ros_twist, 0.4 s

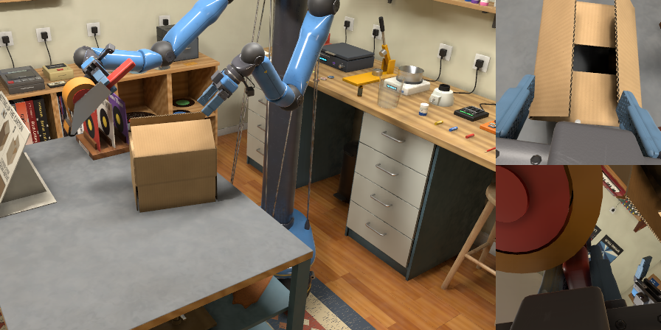R 769 -210 379, 45 88 -15, -59 17 -79, 26. L 615 50 320, 49 -49 -72, -75 -66 -5, 92. Base. Camera 1881 896 931, -77 -42 -48, -49 87 3

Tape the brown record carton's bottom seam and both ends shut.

right_twist: {linear: {x: 0.073, y: 0.043, z: 0.026}, angular: {x: 0.64, y: 0.71, z: -0.40}}
right_gripper: {position: 0.000}
left_twist: {linear: {x: -0.014, y: -0.031, z: -0.009}, angular: {x: 0.01, y: 0.09, z: 0.12}}
left_gripper: {position: 0.094}
cmd_vel: {linear: {x: 0.000, y: 0.000}, angular: {z: 0.000}}
